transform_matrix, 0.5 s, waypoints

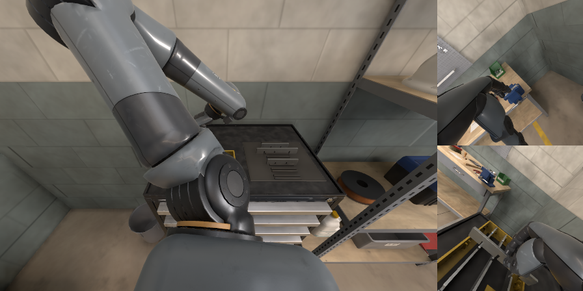R 192 -516 85, 11 5 -99, 98 16 12, 0, tips 17 39 123, 24 55 124, 6 54 124, -13 42 57. L 499 -41 337, 0 0 -100, -100 0 0, 96, tips 17 13 122, 29 -106 123, 6 -107 125, -18 -107 121. Head -85 39. Camera 58 -85 437, 7 -77 -63, -100 -9 0
right matrix: -0.165 0.980 0.114 0.192 0.986 0.160 0.052 -0.516 0.033 0.121 -0.992 0.085; gripper: 0.000; thumb: 0.017 0.039 0.123; index: 0.024 0.055 0.124; middle: 0.006 0.054 0.124; ring: -0.013 0.042 0.057
left matrix: 0.000 -1.000 0.000 0.499 -1.000 0.000 0.001 -0.041 -0.001 0.000 -1.000 0.337; gripper: 0.096; thumb: 0.017 0.013 0.122; index: 0.029 -0.106 0.123; middle: 0.006 -0.107 0.125; ring: -0.018 -0.107 0.121
head: -1.481 0.679

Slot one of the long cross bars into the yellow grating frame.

right matrix: -0.131 0.984 0.119 0.198 0.991 0.127 0.041 -0.517 0.026 0.123 -0.992 0.077; thumb: 0.022 0.072 0.105; index: 0.023 0.037 0.115; middle: 0.006 0.038 0.115; ring: -0.013 0.041 0.058
left matrix: 0.002 -1.000 0.000 0.498 -1.000 -0.002 0.000 -0.042 0.000 0.000 -1.000 0.337
